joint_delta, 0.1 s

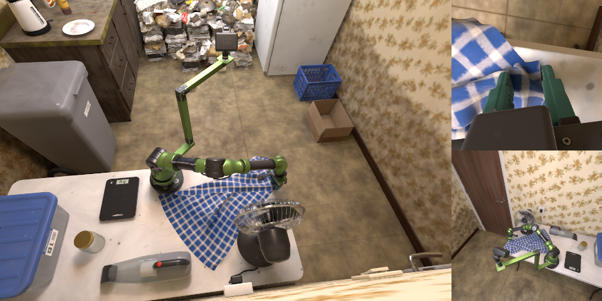R joints -12 61 45 68 -65 69 -24, 467 335 767, 11 8 -99, 90 -43 7, 35. Camera 534 -223 1819, -32 44 -84, 78 62 3

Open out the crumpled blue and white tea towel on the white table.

R515466508524511513492500
